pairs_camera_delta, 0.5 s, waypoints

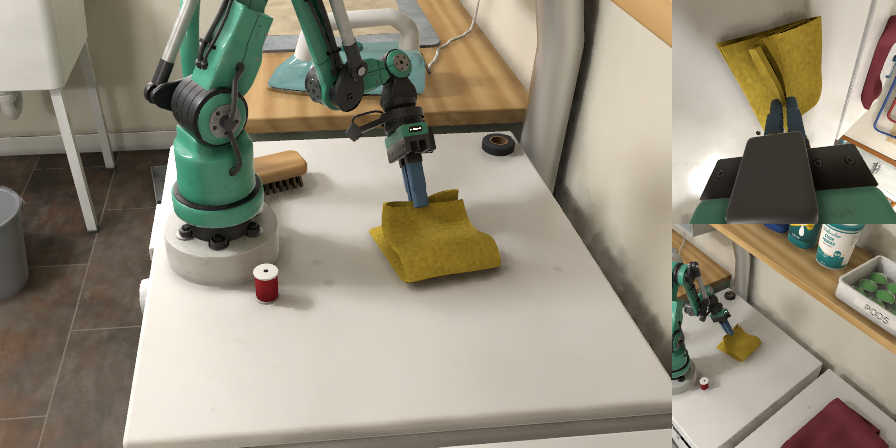R 108 -33 967, 18 98 -8, 23 -12 -97, 5. Camera 1428, 1 -82 -57

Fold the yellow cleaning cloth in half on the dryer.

position x=-2 y=+0 z=+10 rotation rx=-1.4 ry=+0.2 rz=-0.3 grip=+23
